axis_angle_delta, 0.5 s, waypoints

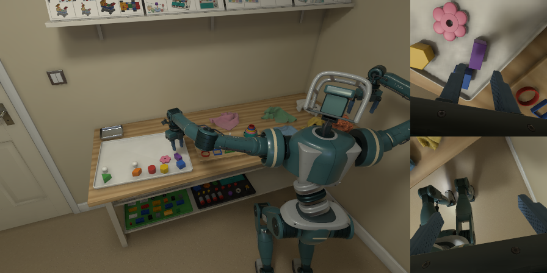R 285 -303 289, 0 0 -100, 0 -100 0, 110. L 226 673 100, 0 -1 -100, 64 -77 0, 38. Base. Camera -792 504 909, 81 1 -59, 1 -100 -1

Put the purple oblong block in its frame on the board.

left position: 0.1 0.6 -7.0; rotation: 0.97 -0.01 -0.26 0.3
base: 0.0 0.0 0.0
